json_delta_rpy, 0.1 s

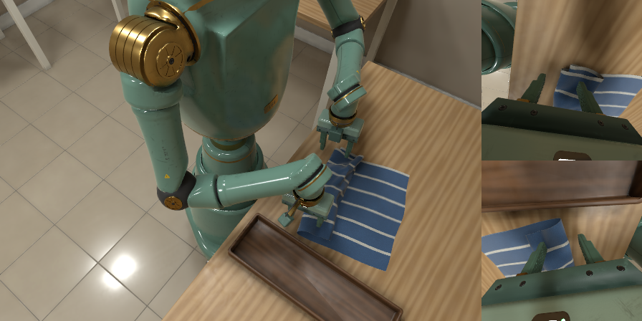R 359 -134 32, 10 7 -99, -98 -17 -11, 62. L 316 96 33, 12 -3 -99, 98 17 11, 61. Base. Camera 452 -533 878, -33 43 -84, 80 60 0

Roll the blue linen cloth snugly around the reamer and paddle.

{"right": {"position": {"x": -0.3, "y": -0.5, "z": -5.2}, "rotation": {"roll": -0.5, "pitch": -0.6, "yaw": 0.0}, "grip": 0.53}, "left": {"position": {"x": -0.4, "y": 0.0, "z": -5.2}, "rotation": {"roll": 0.7, "pitch": -0.4, "yaw": 0.3}, "grip": 0.54}}
